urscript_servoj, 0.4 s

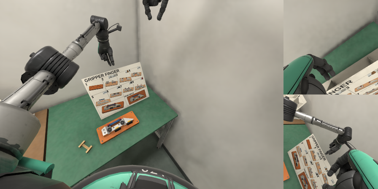R joints 116 13 -77 55 -63 85 157, 498 43 571, 0 0 -100, 26 97 0, 8, tips 15 31 125, 15 63 125, 6 43 74, -10 40 66, -21 39 59. L joints 84 23 -50 33 47 -97 46, 632 311 306, -32 -30 -90, -65 -62 44, 37, tips 14 -21 124, 24 -73 125, 6 -73 125, -10 -40 66, -22 -39 59. Torso joints 400. Base. Camera 85 14 611, 69 12 -71, 17 -99 0
servoj([2.0173, 0.2202, -1.3393, 0.9670, -1.1038, 1.4797, 2.7368]) # right
rq_move(235) # right
set_thumb([0.015, 0.031, 0.125]) # right
set_index([0.015, 0.063, 0.125]) # right
set_middle([0.006, 0.043, 0.074]) # right
set_ring([-0.010, 0.040, 0.066]) # right
set_little([-0.021, 0.039, 0.059]) # right
servoj([1.4708, 0.3987, -0.8775, 0.5809, 0.8141, -1.6848, 0.8019]) # left
rq_move(156) # left
set_thumb([0.014, -0.021, 0.124]) # left
set_index([0.024, -0.073, 0.125]) # left
set_middle([0.006, -0.073, 0.125]) # left
set_ring([-0.010, -0.040, 0.066]) # left
set_little([-0.022, -0.039, 0.059]) # left
set_torso([0.400])
set_base([0.000, 0.000, 0.0000])

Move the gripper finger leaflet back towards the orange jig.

halt
